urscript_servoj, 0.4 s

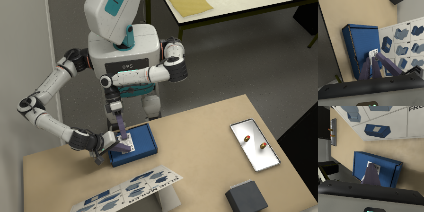R joints 89 40 -79 89 -62 75 -141, 487 -55 80, -9 62 -78, 12 -77 -62, 0. L joints 119 -7 -100 109 -105 93 34, 422 -63 92, 70 10 -71, 70 10 71, 8. Torso joints 208. Base. Camera 913 -9 1057, -54 12 -84, 19 98 2
servoj([1.5474, 0.6899, -1.3779, 1.5481, -1.0829, 1.3067, -2.4633]) # right
rq_move(255) # right
servoj([2.0716, -0.1249, -1.7511, 1.9101, -1.8298, 1.6219, 0.6000]) # left
rq_move(239) # left
set_torso([0.208])
set_base([0.000, 0.000, 0.0000])

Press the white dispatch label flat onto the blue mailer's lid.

servoj([1.5423, 0.6867, -1.3827, 1.5478, -1.0847, 1.3059, -2.4630]) # right
servoj([2.0836, -0.1372, -1.7285, 1.9249, -1.8087, 1.6429, 0.6205]) # left
rq_move(215) # left
set_base([0.000, 0.000, 0.0003])
